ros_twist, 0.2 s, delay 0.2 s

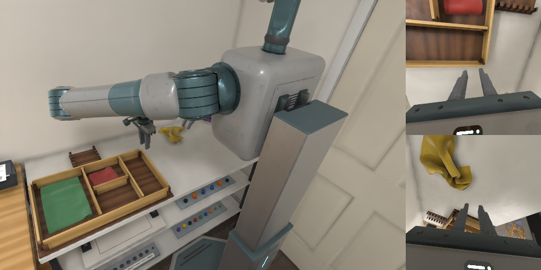R 612 -141 126, -13 56 -82, -93 -36 -10, 28. L 564 152 121, 16 -9 -98, 97 18 14, 34. Base. Camera -319 550 855, 62 -56 -56, -60 -79 12

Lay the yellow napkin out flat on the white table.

right_twist: {linear: {x: 0.007, y: -0.059, z: -0.012}, angular: {x: -0.46, y: -0.40, z: 0.07}}
right_gripper: {position: 0.033}
left_twist: {linear: {x: 0.069, y: -0.128, z: 0.003}, angular: {x: -0.11, y: -0.24, z: 0.21}}
left_gripper: {position: 0.034}
cmd_vel: {linear: {x: 0.000, y: 0.000}, angular: {z: 0.00}}
